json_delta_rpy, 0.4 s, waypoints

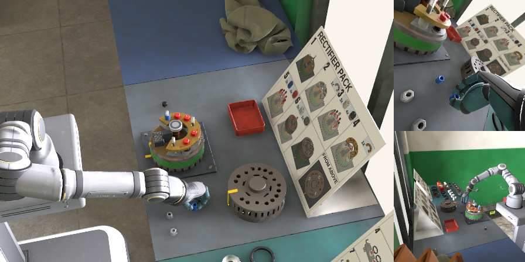R 453 -203 31, 0 0 -100, 94 33 0, 6, tips 14 29 103, 20 49 105, 5 48 104. Base. Camera 315 -1001 1279, 12 64 -76, 98 -21 -2

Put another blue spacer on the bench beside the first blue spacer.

{"arm": {"position": {"x": 0.4, "y": 0.1, "z": -13.9}, "rotation": {"roll": -0.1, "pitch": -0.1, "yaw": -0.1}, "grip": 0.00, "thumb": {"thumb_x": 1.3, "thumb_y": 10.6, "thumb_z": -3.8}, "index": {"index_x": -1.5, "index_y": -8.1, "index_z": -3.0}, "middle": {"middle_x": 0.5, "middle_y": -3.8, "middle_z": -1.9}}}
